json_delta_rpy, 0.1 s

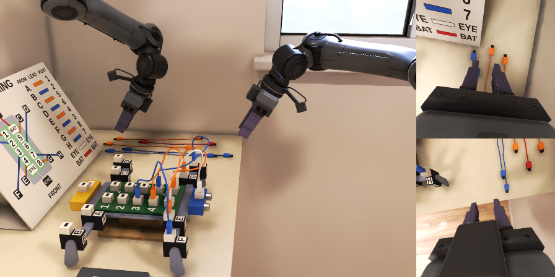R 316 60 116, 0 49 -87, 100 0 0, 34. L 411 428 75, 0 48 -88, 100 0 0, 30. Base. Camera -685 35 504, 92 11 -38, 12 -99 0

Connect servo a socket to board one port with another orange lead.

{"right": {"position": {"x": 4.9, "y": -0.6, "z": -0.5}, "grip": 0.33}, "left": {"position": {"x": 1.7, "y": 4.6, "z": -2.8}, "rotation": {"roll": 2.2, "pitch": 0.3, "yaw": 0.0}, "grip": 0.26}}
